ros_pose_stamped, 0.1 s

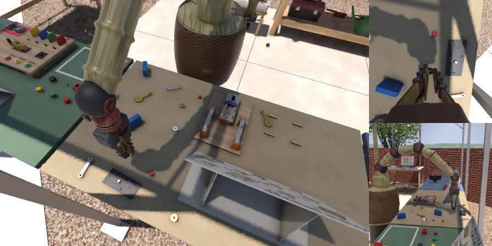R 698 -290 911, 0 0 -100, 95 -32 0, 10. Base. Camera 950 -89 1501, -55 -1 -83, -7 100 4
pose: {position: {x: 0.6982, y: -0.2902, z: 0.9111}, orientation: {x: 0.813, y: 0.582, z: 0.002, w: 0.002}}
gripper: {position: 0.0102}
base: {forward: 0.0000, left: 0.0000, turn_left: 0.000}

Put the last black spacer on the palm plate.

pose: {position: {x: 0.6805, y: -0.2588, z: 0.9247}, orientation: {x: 0.813, y: 0.582, z: 0.001, w: 0.000}}
gripper: {position: 0.0003}
base: {forward: 0.0001, left: 0.0001, turn_left: 0.000}
